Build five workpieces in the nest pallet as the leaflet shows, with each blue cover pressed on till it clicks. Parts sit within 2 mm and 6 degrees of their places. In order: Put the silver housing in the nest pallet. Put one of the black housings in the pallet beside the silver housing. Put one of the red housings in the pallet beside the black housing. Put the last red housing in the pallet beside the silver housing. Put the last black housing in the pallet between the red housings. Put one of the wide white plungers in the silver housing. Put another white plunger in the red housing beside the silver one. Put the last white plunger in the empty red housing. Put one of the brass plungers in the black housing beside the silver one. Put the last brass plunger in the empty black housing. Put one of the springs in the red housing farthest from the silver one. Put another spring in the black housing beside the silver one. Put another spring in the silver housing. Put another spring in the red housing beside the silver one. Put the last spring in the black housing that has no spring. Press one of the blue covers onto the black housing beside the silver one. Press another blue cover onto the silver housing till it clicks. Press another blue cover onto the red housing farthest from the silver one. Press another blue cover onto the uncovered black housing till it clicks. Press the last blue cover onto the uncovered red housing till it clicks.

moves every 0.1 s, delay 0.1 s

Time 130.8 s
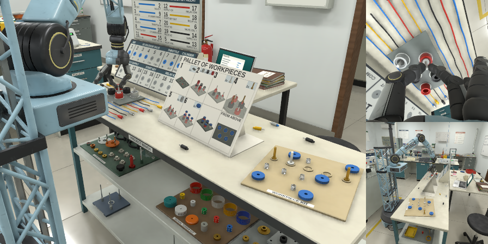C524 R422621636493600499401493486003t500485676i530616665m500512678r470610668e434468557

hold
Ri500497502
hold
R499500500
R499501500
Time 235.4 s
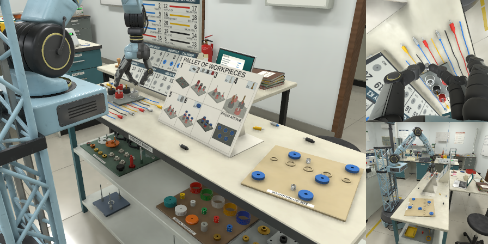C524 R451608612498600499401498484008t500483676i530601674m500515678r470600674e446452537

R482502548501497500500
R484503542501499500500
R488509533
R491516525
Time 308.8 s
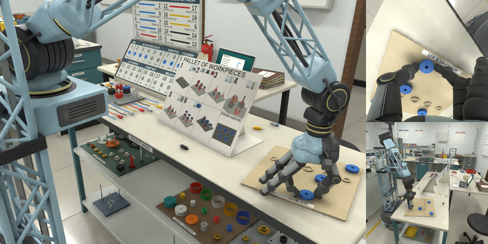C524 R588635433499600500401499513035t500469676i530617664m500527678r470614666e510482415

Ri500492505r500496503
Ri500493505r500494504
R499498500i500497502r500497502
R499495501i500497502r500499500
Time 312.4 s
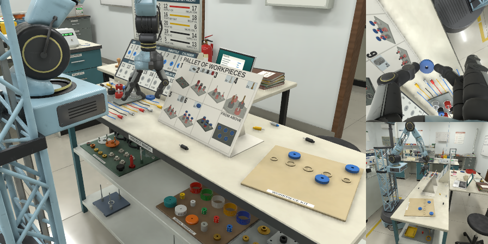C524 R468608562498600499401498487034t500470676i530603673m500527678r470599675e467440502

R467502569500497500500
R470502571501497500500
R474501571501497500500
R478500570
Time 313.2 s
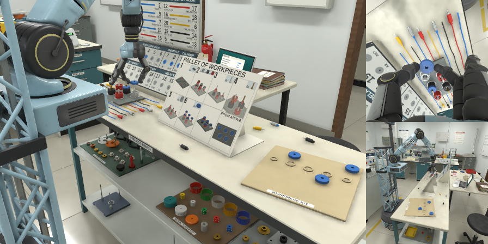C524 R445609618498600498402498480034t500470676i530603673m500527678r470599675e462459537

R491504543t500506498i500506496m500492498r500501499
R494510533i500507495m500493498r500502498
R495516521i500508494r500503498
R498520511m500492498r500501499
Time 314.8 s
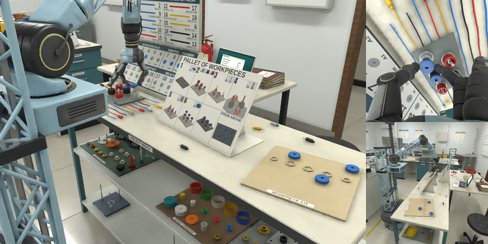C524 R441620640498600499402498480035t500470676i530615665m500528678r470609669e460476553

R500504500500500498500
R500503501
hold
hold
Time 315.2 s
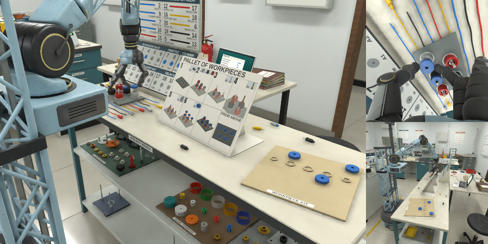C524 R441621640500600500402500480035t500470676i530616665m500528678r470609669e458476554

hold
R500500499
hold
R501501499
R501501499
R501503500
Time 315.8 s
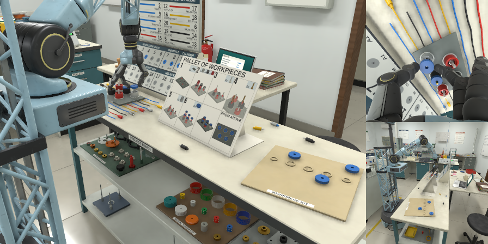C524 R441622640500600500402500479035t500470676i530616665m500528678r470609669e458476554

R501503500
R501504500
R500504500
R499504501
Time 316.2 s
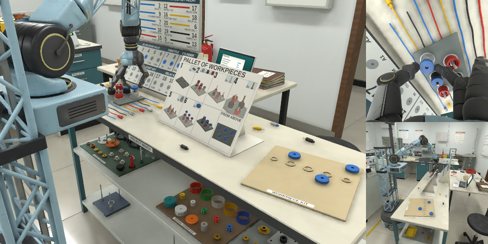C524 R442623640500600500402500479035t500470676i530616665m500528678r470609669e458477555

R500504501
R501504500
R501504499
R500504499
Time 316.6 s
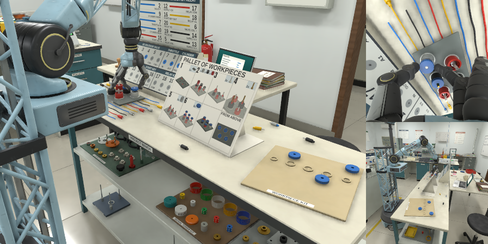C524 R442625640500600500402500479035t500470676i530616665m500528678r470609669e458478555

R499504499
hold
R500501500
hold
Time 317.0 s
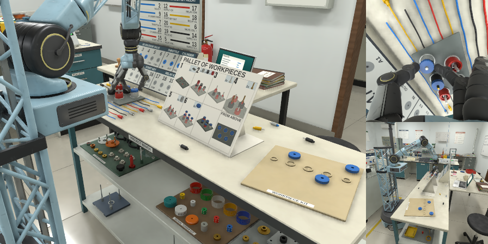C524 R441626640500600500402500479035t500470676i530616665m500528678r470609669e458479556

hold
hold
R500500499
hold
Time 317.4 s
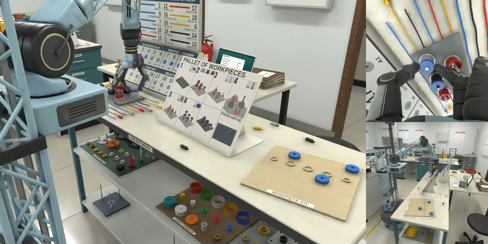C524 R441626640500600500402500479035t500470676i530616665m500528678r470609669e458479556

hold
R500500500
hold
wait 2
R500501500
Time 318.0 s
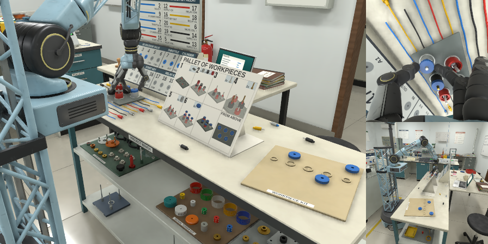C524 R441627640500600500402500479035t500470676i530616665m500528678r470609669e458479556

R500503500
R500504500
hold
R501503499m500492498r500499500
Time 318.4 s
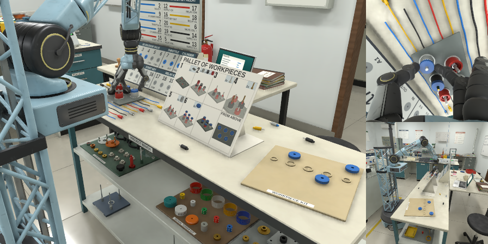C524 R441627640500600500402500479034t500470676i530616665m500528678r470609669e458480556

Rt500505499i500499501m500491498r500497501
Rt500506499i500497502m500490498r500495503
R500502500i500496503m500489497r500493504
Rt500507499i500495503m500488497r500493504
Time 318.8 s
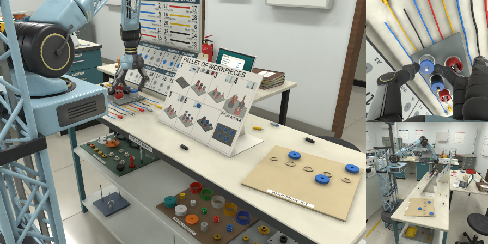C524 R441628640500600500402500479034t500470676i530614666m500528678r470606670e458480556

Rt500507498i500494504r500492504
Rr500494503
R501503500i500494504r500495502
hold
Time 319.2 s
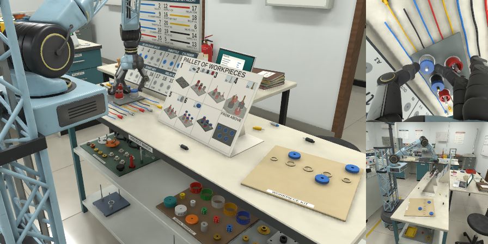C524 R441628640500600500402500479034t500471676i530608670m500528678r470598675e458480556

hold
R500502500
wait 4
R500501500
Rt500505499m500491498r500500501
R500502499t500502500m500497500r500500501
Rt500499500m500501500r500499500
Rr500499500
R500502500t500499500m500501500
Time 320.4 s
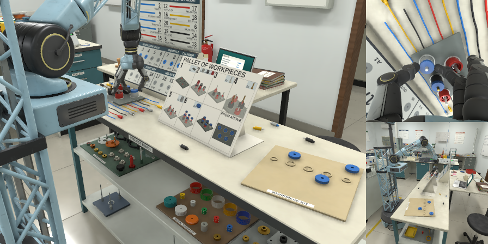C524 R441627640500600500402500479035t500470676i530604673m500529678r470595676e458480556

Rt500499500m500501500
Rt500497500i500501499m500503500r500503499
Rt500494500i500508495m500506500r500512494
Rt500493500i500512492m500505500r500517491
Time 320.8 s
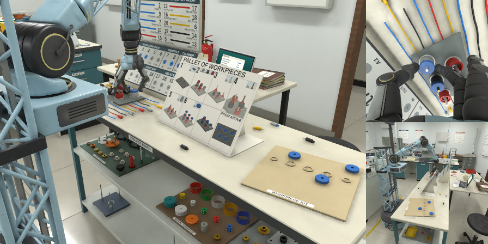C524 R441628640500600500402500479039t500468676i530604673m500530678r470595676e458480557

Rt500496500i500512491r500517490
Rm500501500r500516489
Ri500505496r500514490
Ri500506495r500510492
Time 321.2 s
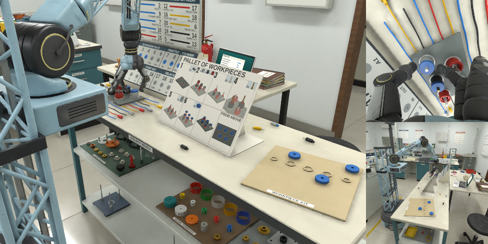C524 R441628640500600500402500479049t500463676i530613666m500535678r470614666e458480557

Rr500506495
Ri500505496
Ri500505496
Rr500501499
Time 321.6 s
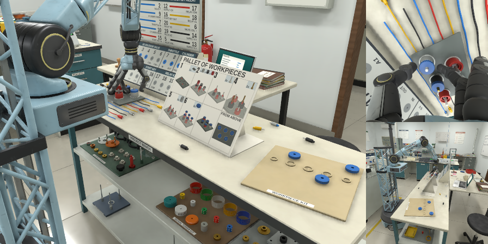C524 R441628640500600500402500479049t500463676i530615665m500535678r470624658e458480557

Ri500505496
R500497499i500505496
R500493499i500505495
R500488499
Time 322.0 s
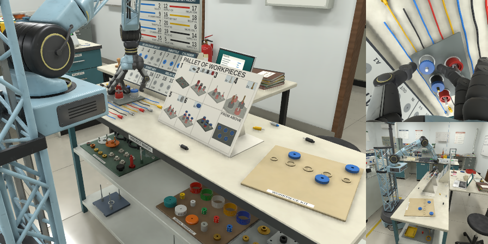C524 R441628640500600500402500479049t500463676i530621660m500535678r470624657e458480556

R500483499i500504497
R500476498
R501470496
R503469486i500502498
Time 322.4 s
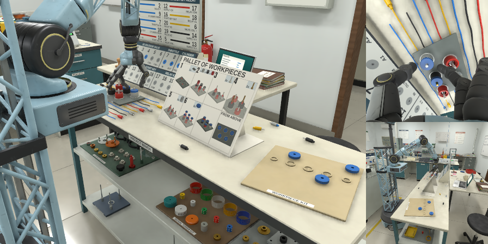C524 R441622640500600500402500480049t500463676i530622659m500535678r470624657e458475553

R506472473
R511481459500501500500
R514490449499502500500
R517496440499503501500
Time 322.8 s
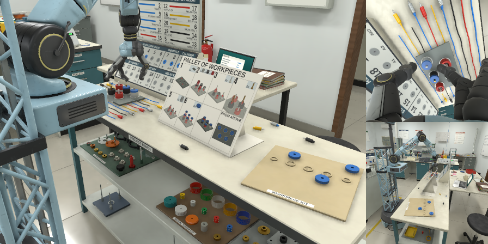C524 R444610629501600501402501480049t500463676i530625656m500535678r470624657e459464543

R518497434499503501500
R519497428499503500500
R519498426499504500500
R523499427499505500500
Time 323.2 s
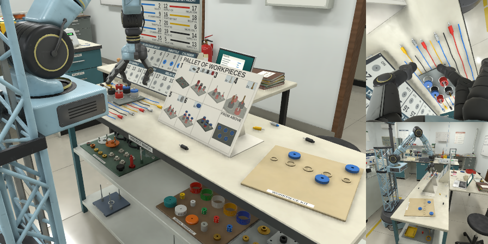C524 R451608602500600501401501484049t500463676i530625656m500535678r470624657e461451528

R529498428499505501500
R533498430499505501500
R535498431499505500500
R538499433499505500500e503485461
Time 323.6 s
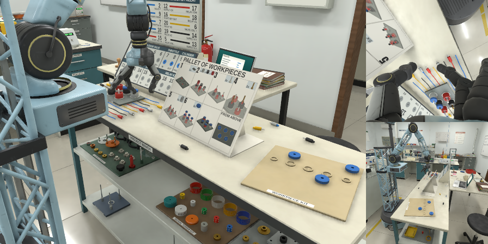C524 R462607572500600501400500491049t500463676i530625656m500535678r470624657e462441509

R542499436499505500500e497486468
R546500439499506500500e500490472
R547502442499506500500e503493477
R548502448499506500500e506497481
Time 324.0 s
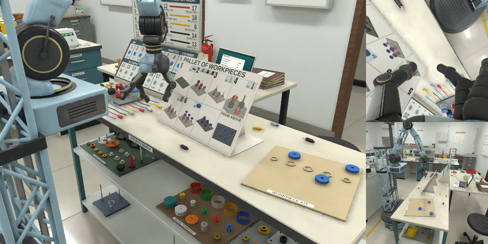C524 R479607545500600501400500498049t500463676i530625656m500535678r470624657e463435494

R550501454499505500500e511500479
R551499457499505499500e517502474
R552499454499505499500e519503471
R553499451500506499500e519504469
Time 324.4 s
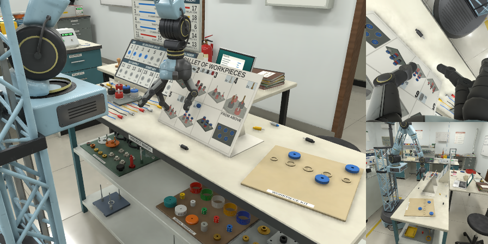C524 R500608525500600500400499506049t500463676i530625656m500535678r470624657e468435484

R552500450500506500500e519506468
R553500449499506499500
R555501450499506499500
R556502453500506499500
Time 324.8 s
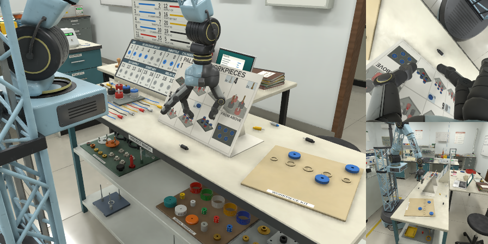C524 R522607504499600500401499514049t500463676i530625656m500535678r470624657e477437470

R560503454500506500500
R564502454499505499500
R566501457499505499500
R567500459500505499500
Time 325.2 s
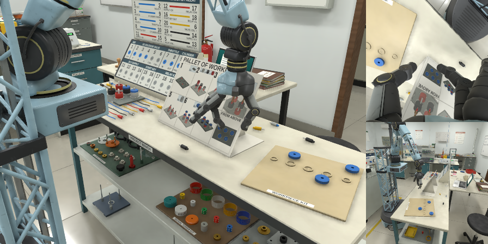C524 R543608486499600501402499522049t500463676i530625656m500535678r470624657e487444457

R569500461500505499500
R570499462499504499500
R567501465499504499500e527530486
R563503468500504499500e527532489
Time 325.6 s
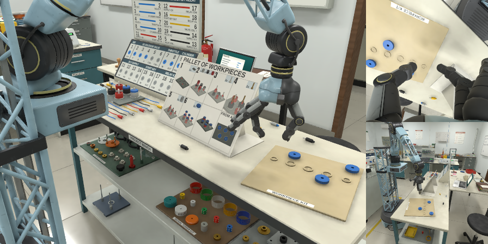C524 R575608467499600500404499529049t500463676i530625656m500535678r470624657e499455446

R558504471e526533489
R552507475500502498500
R539519483
R525531491
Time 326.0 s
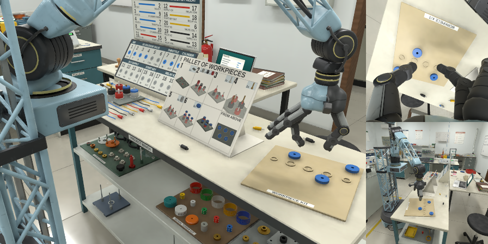C524 R600610454499600501405498533049t500463676i530625656m500535678r470624657e510470440

R511536497
R503533500
R499526502
R499520503
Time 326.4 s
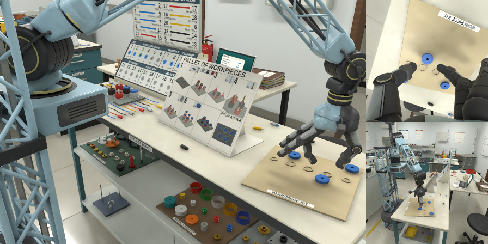C524 R607623451499600501406499533049t500463676i530625656m500535678r470624657e518481439

R499513502
R499508500
hold
hold
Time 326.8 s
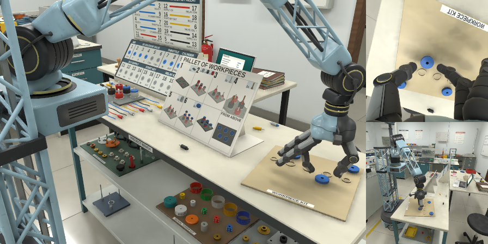C524 R606630451500600500406500533049t500463676i530625656m500535678r470624657e519485439

R500500501
hold
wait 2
R499501500
R499503500
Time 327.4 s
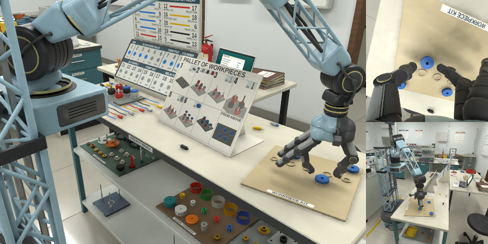C524 R606630452500600501406500533049t500463676i530625656m500535678r470624657e520485439

R499505500
R500505501
R500505501
R500506501
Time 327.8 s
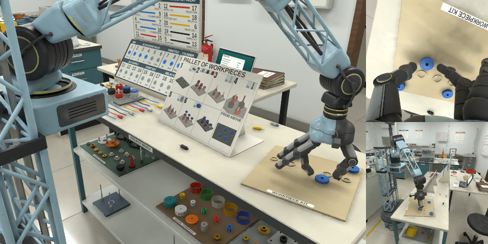C524 R606632452500600501406500533049t500463676i530625656m500535678r470624657e520486439

R499507500
R499506500
R499504500
R500503501
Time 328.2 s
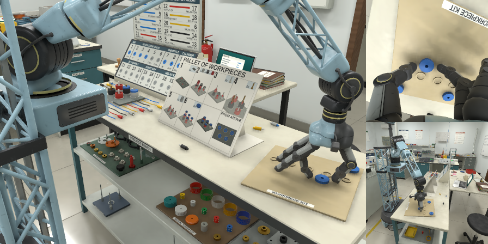C524 R606634452500600501406500533049t500463676i530625656m500535678r470624657e521487440

R500502501
R500501500
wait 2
Rt500502500m500498500
Rt500506500m500494500
Rt500509500m500491500
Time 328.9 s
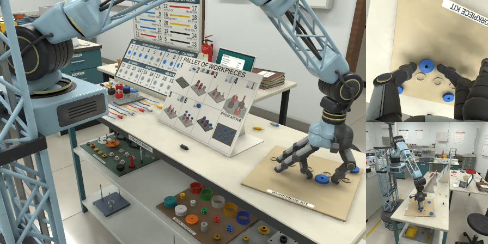C524 R606635452500600501406500533049t500463676i530625656m500535678r470624657e521488440

Rt500511500m500488500
Rt500501500m500498500
Rt500503499i500497503m500494498r500498502
Rt500505498i500493506m500489496r500493506
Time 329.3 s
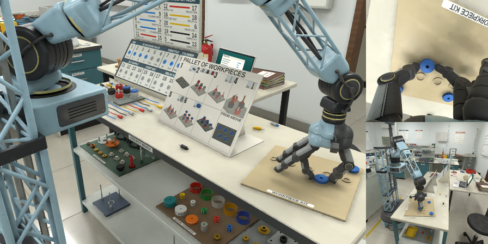C524 R606635452500600501406500533036t500470676i530625656m500530679r470624657e521488440

Rt500507498
Rt500507498i500493506m500489497r500492506
Ri500492506m500490498r500492506
Rt500505499i500492506m500494499r500492506
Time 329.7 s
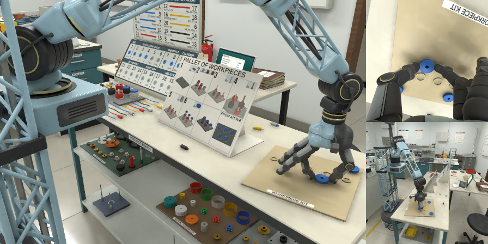C524 R606635452500600500406500533034t500470676i530619662m500528677r470618663e521488440

Rt500503499m500497499r500492505
Ri500496503m500496499r500493504
Ri500498501r500496502
Rr500501500
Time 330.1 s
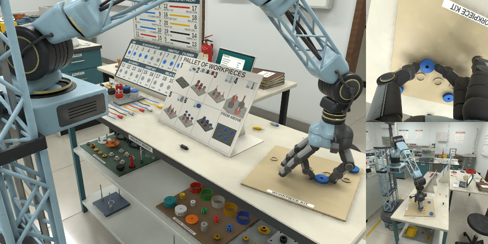C524 R606635452500600500406500533035t500470676i530611668m500529678r470607670e521488440

Ri500501499
Ri500500499r500502499
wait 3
R500498501
R500494500
R500491500
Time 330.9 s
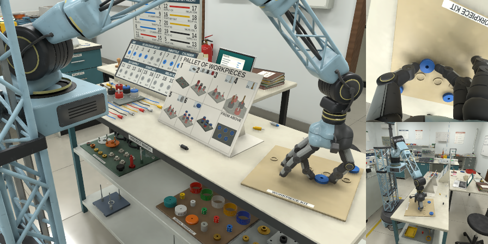C524 R606635452500600500406500533035t500470676i530609668m500529678r470609669e521488440

R499491500
R499494501
hold
hold
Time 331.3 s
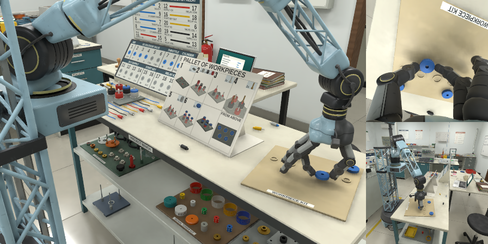C524 R606632452500600501406500533035t500470676i530609668m500529678r470609669e520486440

hold
R500497499
R501494499i500501500r500501499
R500487500
R499481501
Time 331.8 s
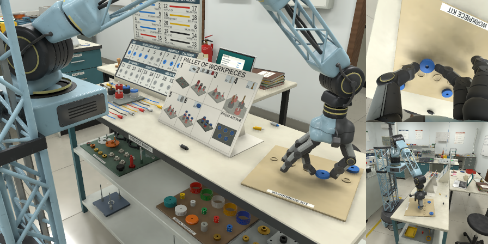C524 R606631452500600501406500533035t500470676i530610668m500529678r470609669e520485439

R499473502
R497468502
R490464505
R479464510
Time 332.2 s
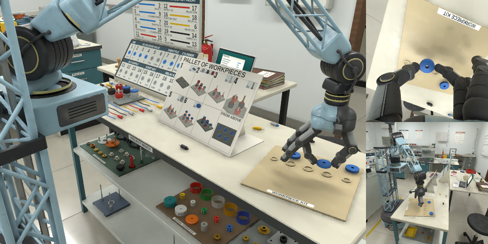C524 R606620453501600501406500533035t500470676i530610668m500529678r470610668e516478440

R463473518500499501500
R450485525
R438495531500498501500
R430499535500497501500
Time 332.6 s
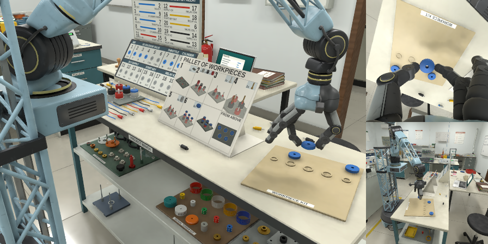C524 R592609459500600500405500532035t500470676i530610668m500529678r470610668e506464442

R427498539500496501500e469465525
R428496542500496501500t500504499i500498501m500494499r500499501e468468528
R429495546500496501500t500505499i500496502m500493499r500497502e470472528
R431497549500496501500i500494504r500494504
